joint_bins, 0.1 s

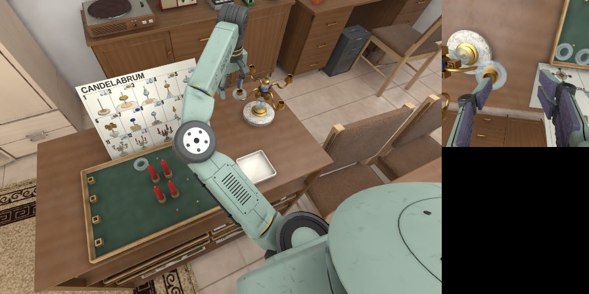R joints -38 117 79 72 66 106 127, 780 -37 219, 1 -3 -100, -20 98 -3, 68. Torso joints 616. Base. Camera 211 206 763, 52 -19 -83, -32 -95 2

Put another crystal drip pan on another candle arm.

117 127 127 134 129 127 124 145 128 128 128 128
